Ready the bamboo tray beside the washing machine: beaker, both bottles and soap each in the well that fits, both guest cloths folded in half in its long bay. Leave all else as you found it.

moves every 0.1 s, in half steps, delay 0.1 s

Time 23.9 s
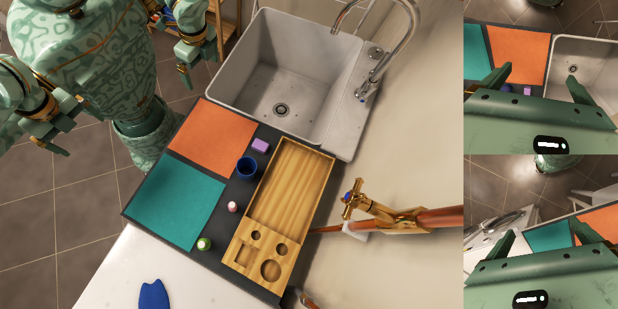C569 R403631313500600500557500582110e354608270 L478635363500600501557500582110e492588433

hold
R499500502
B503498501
L499498502 B506496503
B509495505
B512494506
R500498500 B514492507
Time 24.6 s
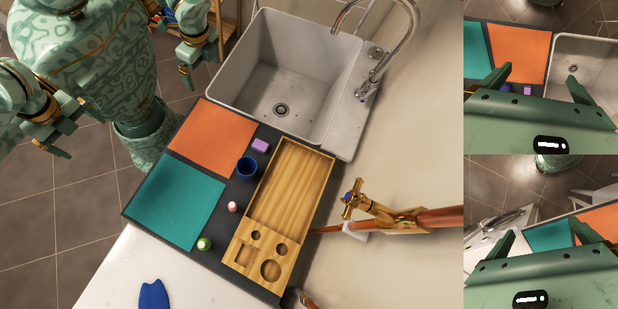C569 R405631310500600500556500583110e358608266 L480635361500600501556500583110e494588431

B516490508
L498500499 B518489509
B521488510
B522487510
B523486511
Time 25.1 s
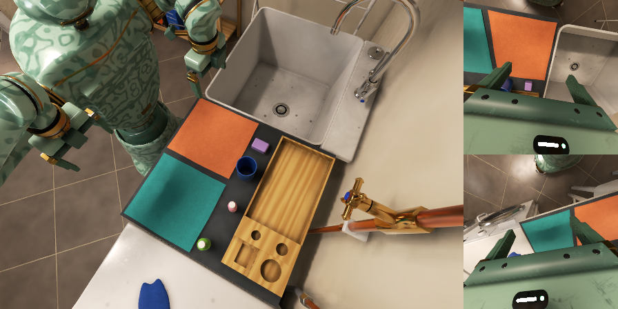C569 R414631301500600500553500585110e367608254 L487635354500600501553500585110e498588424

B524486512
B525486512
B525486512
B524486512
B524486511
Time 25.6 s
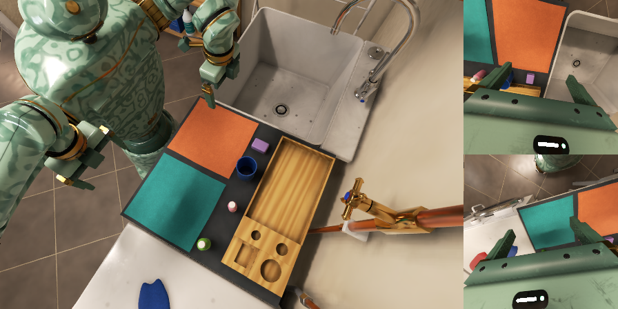C569 R424631291500600500549500587110e378608243 L495635347499600501550500587110e503588418

B523487511
B521488511
B520488510
B518489508
B515491507
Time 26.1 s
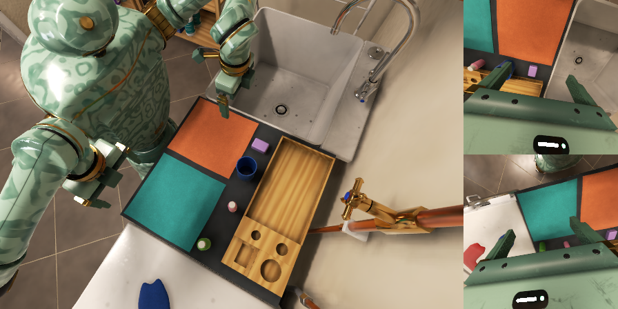C569 R435631281500600500546500589110e391608231 L503635339499600501546500589110e508588411

B513493506
B511494505
B508495504
hold
B501499501
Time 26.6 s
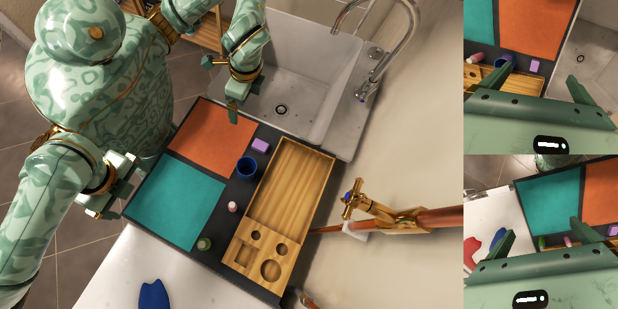C569 R441631275500600500544500590110e398608225 L508635335499600501544500590110e511588407

hold
hold
hold
hold
hold
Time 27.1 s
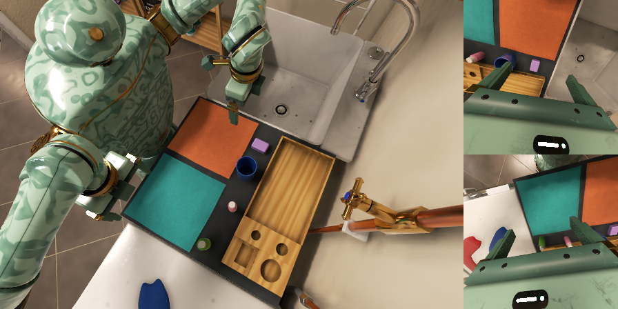C569 R441631275500600500544500590110e399608225 L508635335499600501544500590110e511588407

L509502525498514499460
L523506551495530497460
L531510569494540494460
L533510577494546494475
L535510578494548494500
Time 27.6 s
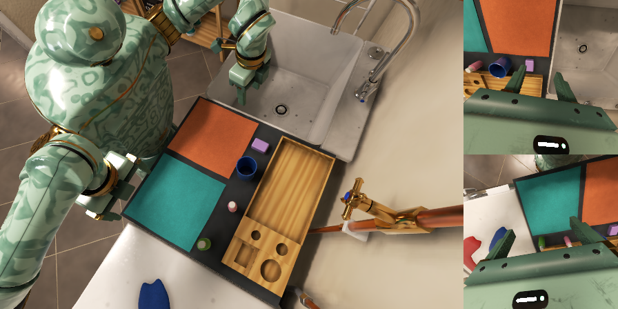C569 R441631275500600500544500590110e399608225 L513637346502600497564501577044e514594417

L535512578494548494500
L534512580494548494500
L534512580494548494500
L534510580494546494500
L533510577494546494500
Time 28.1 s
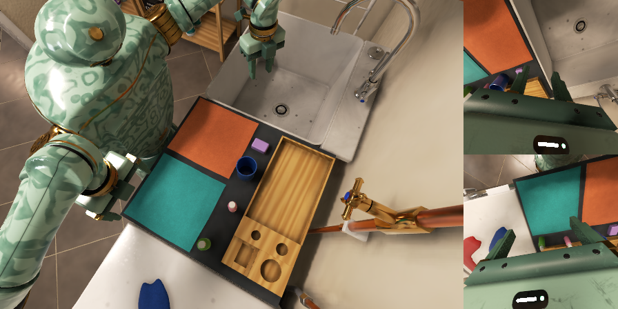C569 R441631275500600500544500590110e399608225 L523640370503599487593502538044e512611444

L529510568494542494500
L522508555496532495500
L512502532499518497500
L503500511500506500500
hold
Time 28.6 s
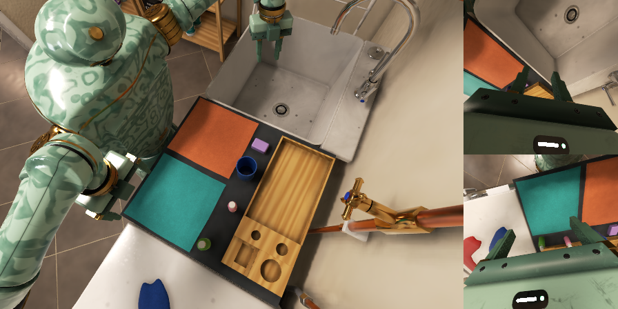C569 R441631275500600500544500590110e399608225 L528642381503598483599500514044e507617454

hold
hold
R499500502
R500502504502500501500
R501504510505500503500
R503504515508502502500e504498502
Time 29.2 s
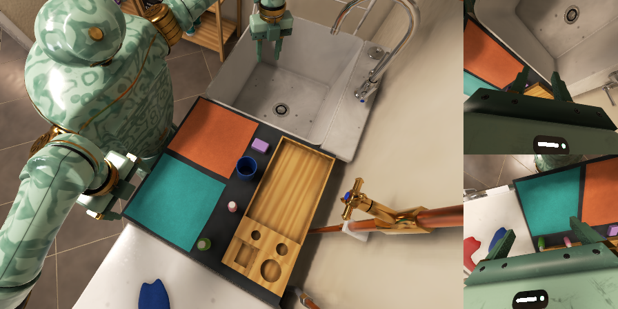C569 R441632275500600501544499590110e399608225 L528642381502598483599500514044e507617454

R503506520512502504500e503502499
R505508525515502506500e507504499
R505510532519504508500e513506500
R506510540522506510500e513506500
R506506549526508512500e513504500
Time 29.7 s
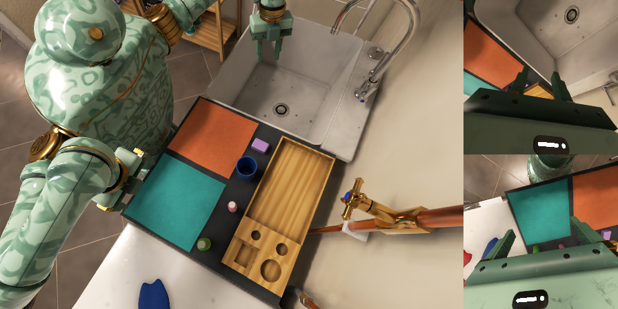C569 R442634282494599514546491588110e401609225 L528642381502598483599500514044e507617454

R504504556529510513500e512504499
R503500565534514516500e516510500
R504494573540520522500e516512500
R506488578544524528500e521512500
R507476583546528532500e519514499
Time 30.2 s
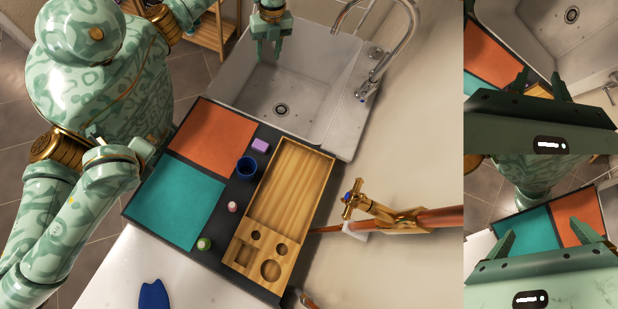C569 R444634301480585548563474573110e407611225 L528642381502598483599500514044e507617454

R512464586549534540500e522516501
R520452586553540549500e518514501
R530440582553546558500e520516502
R546430575552550567500e524522502
R564422566552554576500e521516502
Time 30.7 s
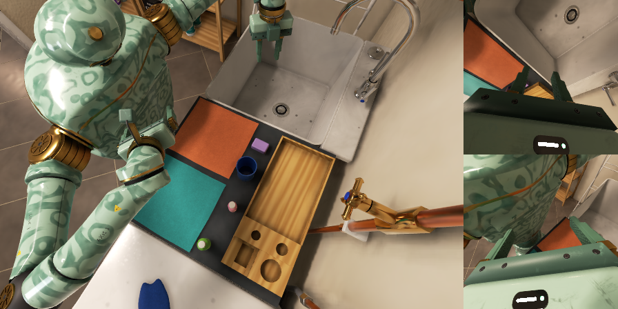C569 R450620324475542587594489532110e414615226 L528642381502598483599500514044e507617454

R579418556550556584500
R591420542547554589500
R603426528546552595500
R610436516544552599500
R613448506546548600500
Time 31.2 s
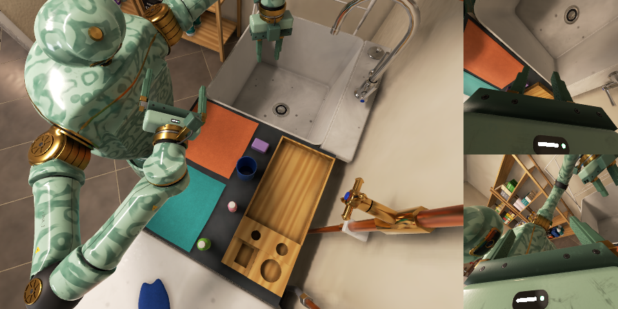C569 R475600335509494599577564497110e421616228 L528642381502598483599500514044e507617454

R611460496547546603500
R610478489549544604500
R604496481550544602500
R596516474550544602500
R585534469551544600500e521494511
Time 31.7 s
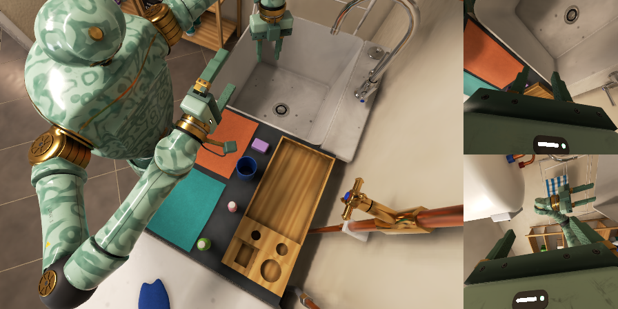C569 R504596332557488581492598520110e428615232 L528642381502598483599500514044e507617454

R573550467550546597500
R557562465548548592500
R541574466544548587500
R525580466540550581500
R509580466536550576500e521490516
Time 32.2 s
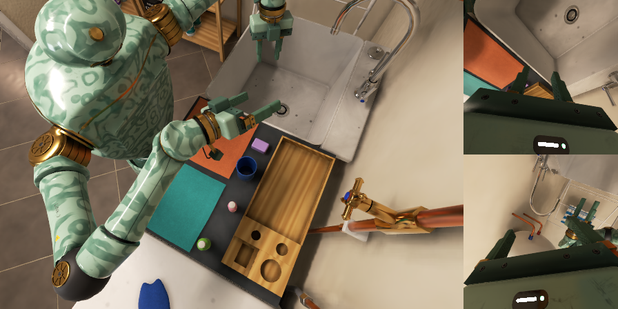C569 R518612325582518554445553565110e432614235 L528642381502598483599500514044e507617454

R496580466531552569500e521494516
R484576466525552563500e519492515
R473570470519550558500e520490518
R468562471515548551500e516490513
R463552471510546544500e517490516
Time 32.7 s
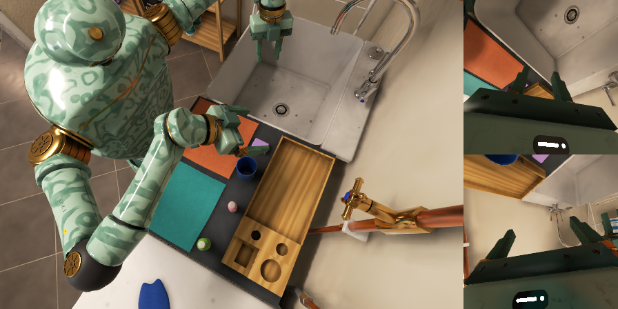C569 R516632316577558525466503594110e438612239 L528642381502598483599500514044e507617454

R461544472504542539500e517492516
R462536473503538533500e511488513
R465528477501534528500e511490513
R467522477497532523500e512494511
R469516481495528518500e512496511
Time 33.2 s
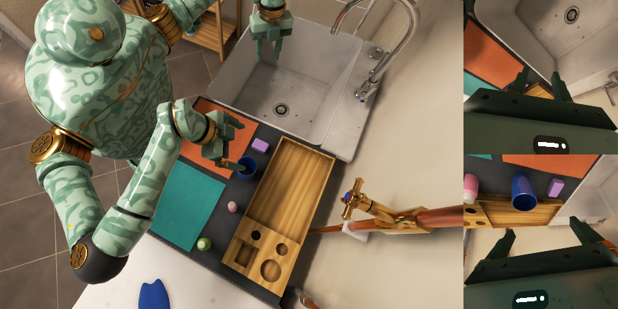C569 R506644308559581501506495600110e441610242 L528642381502598483599500514044e507617454

R475510484497522514500e509494512
R478506486496518512500e507496508
R483506489495514509500e507496508
R486504492496510507500e506500506
R491502495497508505500
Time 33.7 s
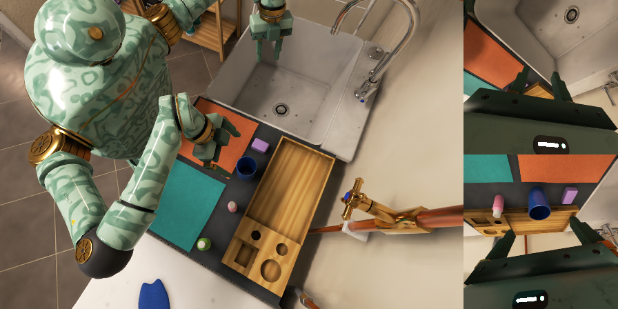C569 R501646305550586490521499598110e443610244 L528642381502598483599500514044e507617454

R495500497
hold
hold
hold
R509520500500500500480
R519542499500500500472
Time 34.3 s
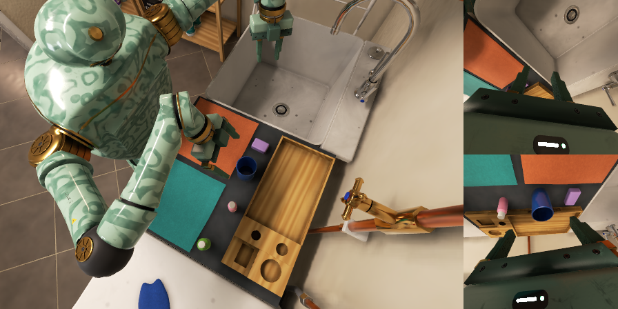C569 R500647304549587488523500597110e443609245 L528642381502598483599500514044e507617454

R527558496
R530562496
R530558496e515558501
R527550496
R523546494
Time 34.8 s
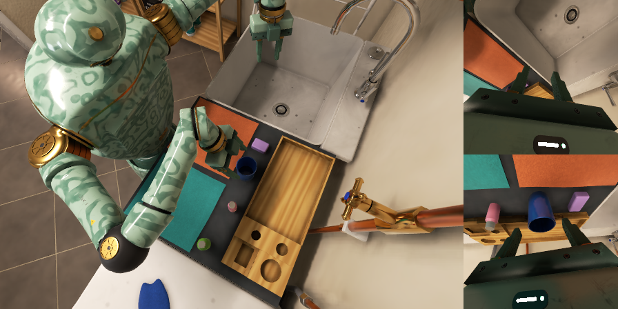C569 R507661303548587488524500597082e447621245 L528642381502598483599500514044e507617454

R522540494
R518534496
R515530497
R514530496
R514526496
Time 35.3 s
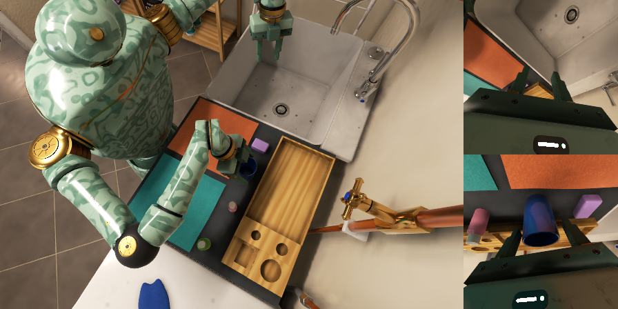C569 R513672302548587488524500597082e449631246 L528642381502598483599500514044e507617454

R508514498
hold
hold
R497498501500500500475
hold
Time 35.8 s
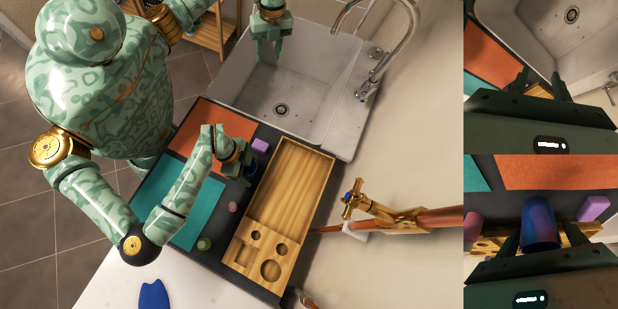C569 R515675301549587488524500597082e449634246 L528642381502598483599500514044e507617454

hold
hold
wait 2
R500472500
R500448496
R505442471500504500500
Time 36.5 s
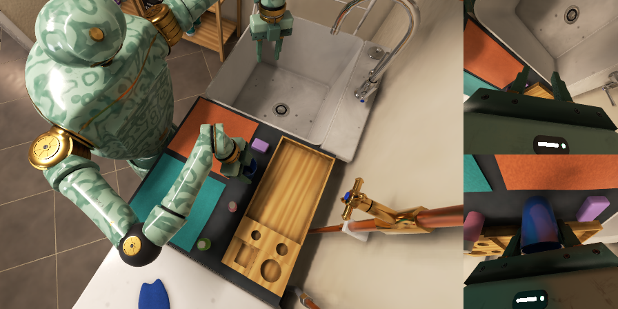C569 R515673301549587488524500597063e449632246 L528642381502598483599500514044e507617454

R512452440500506500500
R516472415500508500500
R518490403500510500500
R518498399500510500500
R518500396500510500500
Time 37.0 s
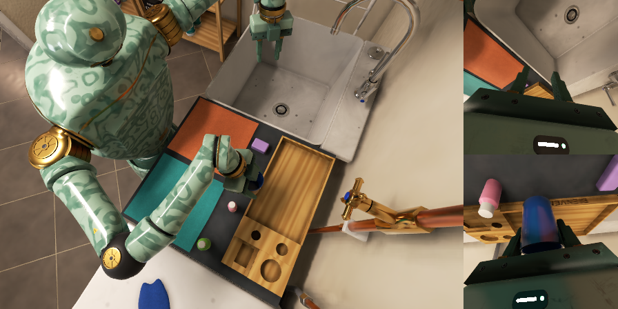C569 R519664285548587486529500596063e443628240 L528642381502598483599500514044e507617454

R519498397498510499500
R518498399498510499500
R518498399498510499500
R519498397500510500500
R518498399500510500500
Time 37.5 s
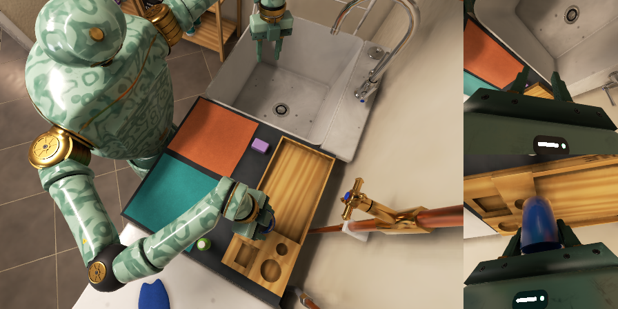C569 R525664256546587481538500593063e436631235 L528642381502598483599500514044e507617454

R517498400499510497500
R516500407498510499500
R514504419498510499500
R510514448
R505520478
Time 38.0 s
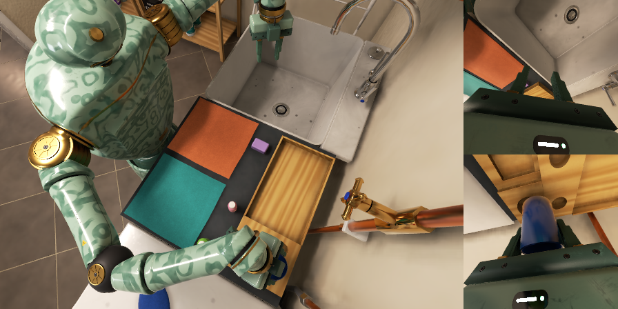C569 R531664231544587478546500589063e436633234 L528642381502598483599500514044e507617454

R501514494
R500504500
hold
hold
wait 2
R498496504
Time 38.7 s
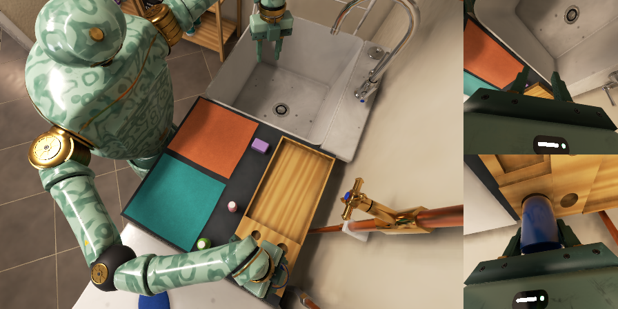C569 R531668227544587477546500589063e436635235 L528642381502598483599500514044e507617454

hold
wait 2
R498498499
R495500497
R495504497
R496506498
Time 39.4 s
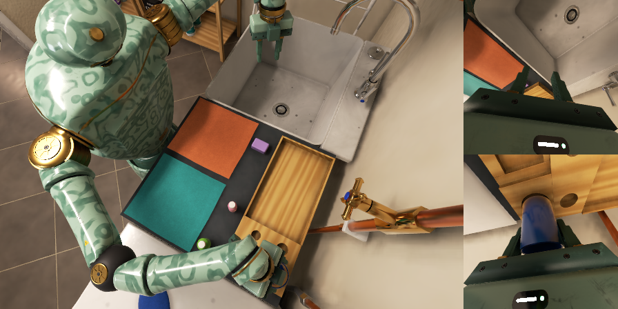C569 R531668227544587477546500589063e435635234 L528642381502598483599500514044e507617454

R497508501
R499508502
R500508500
R500512500
R500498500
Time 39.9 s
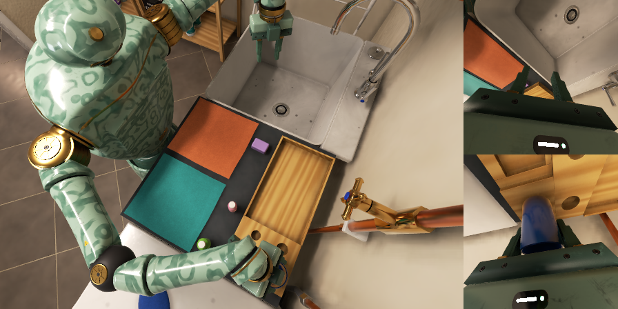C569 R531669227544586477546500589063e435636234 L528642381502598483599500514044e507617454

R497498501
hold
hold
hold
hold
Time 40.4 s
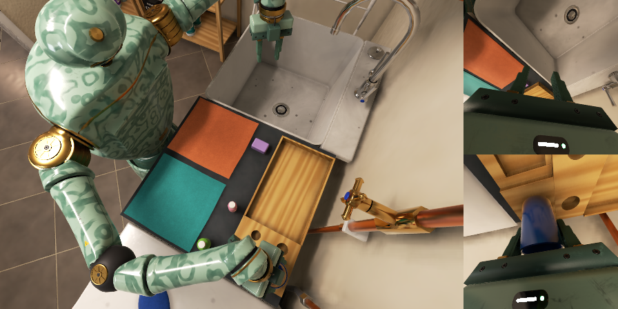C569 R531669227544587477546500589063e435636234 L528642381502598483599500514044e507617454

hold
R500502500
R500504500
R497508501
R497510501
R500498500
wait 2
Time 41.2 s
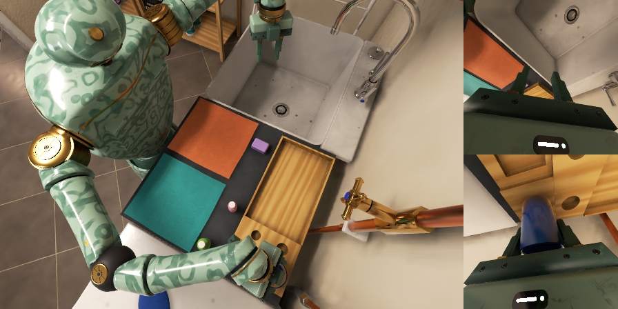C569 R531669227544587477546500589063e435636234 L528642381502598483599500514044e507617454

R497498501
hold
hold
R500496500
R500492500
R500494500
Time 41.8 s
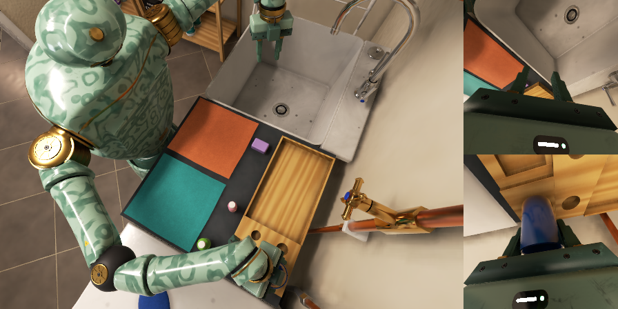C569 R531669227544587477546500589063e435636234 L528642381502598483599500514044e507617454

R500500500
R499506502
R499508502
R500508500
R499510502
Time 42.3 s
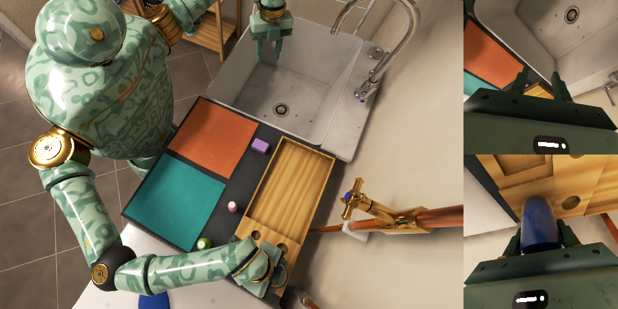C569 R531670227544586477546500589063e435636234 L528642381502598483599500514044e507617454

R497510501
R497508501
R497506501
R499506502
R499504502
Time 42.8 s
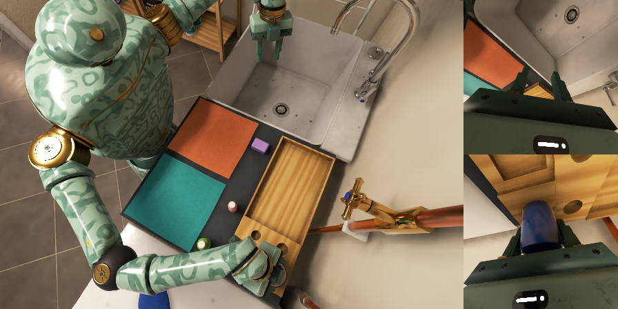C569 R531673227544587477546500589063e435637234 L528642381502598483599500514044e507617454

hold
hold
R498500499500500500514
hold
hold
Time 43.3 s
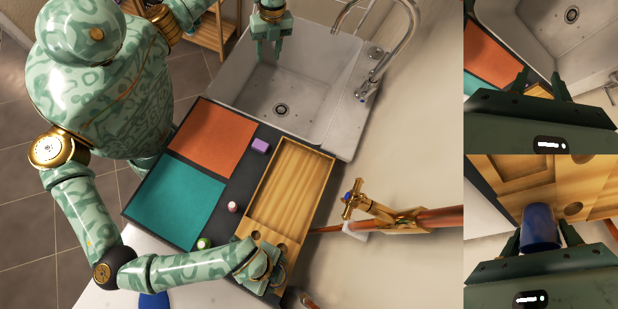C569 R531674227544587477546500589077e435638234 L528642381502598483599500514044e507617454

hold
R499498502
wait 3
R487474507
R472448514500500500467
R460432519
R451430523
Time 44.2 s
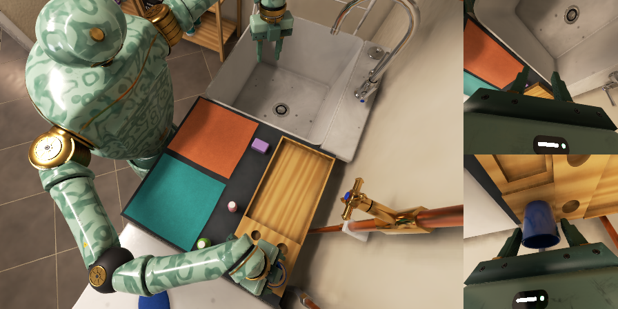C569 R529669228544586477546500589069e433636233 L528642381502598483599500514044e507617454

R430446533
R409466537502502501500
R399478539
R397484540502502501500
R396486541
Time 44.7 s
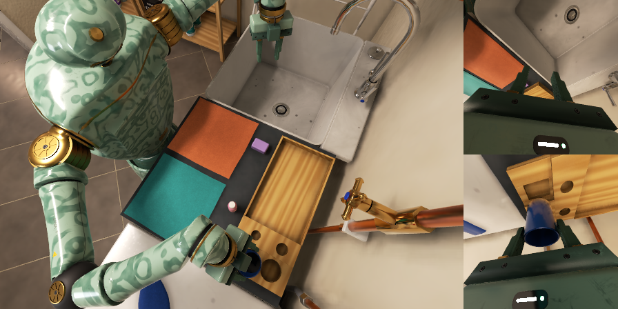C569 R509656237545586476547500588063e418630226 L528642381502598483599500514044e507617454

R397486540
R398486541502502501500
R404490539
R427504529501502503500
R454518518
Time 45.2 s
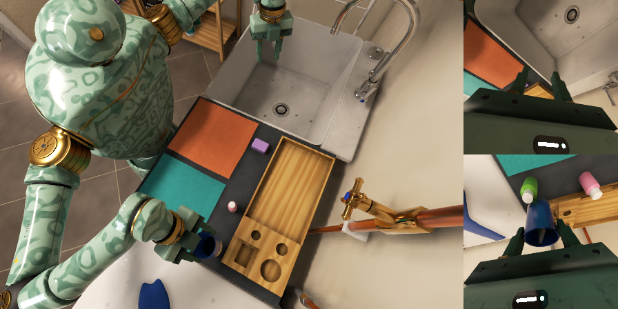C569 R481653247545586476548499588063e398626221 L528642381502598483599500514044e507617454

R479516509
hold
hold
R498498499
hold
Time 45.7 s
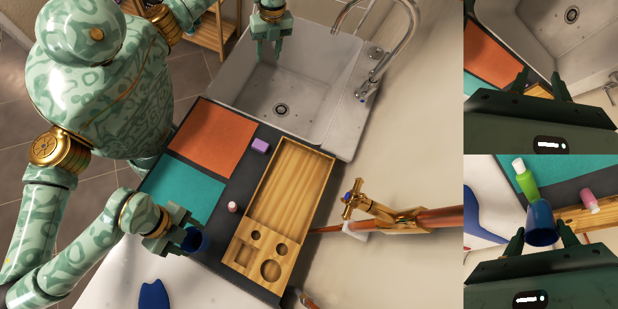C569 R476656249544587476549500587063e394626221 L528642381502598483599500514044e507617454

R500496500
R515488497
R533480489501500503500
R561484480503498506500
R581494473504498509500
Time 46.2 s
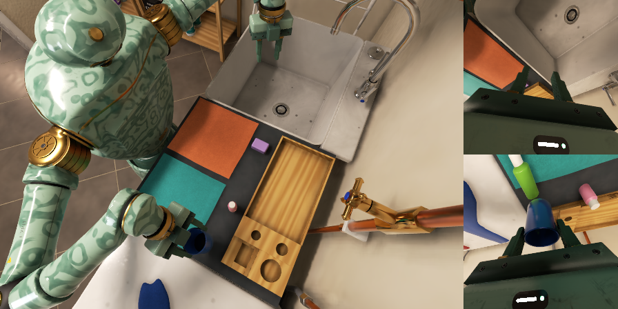C569 R479654248543587476549500587063e397626221 L528642381502598483599500514044e507617454

R589500471506498510500
R590500469504498509500
R591502467503498506500
R590506464502498505500
R587508461
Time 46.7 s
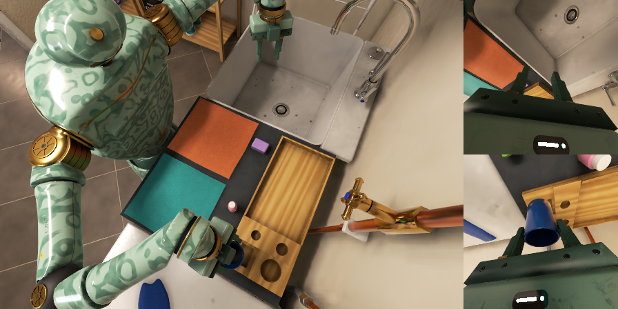C569 R503654240534592482547500588063e418625226 L528642381502598483599500514044e507617454

R585510457
R576512459499500497500
R565516464
R541522479
R516526491
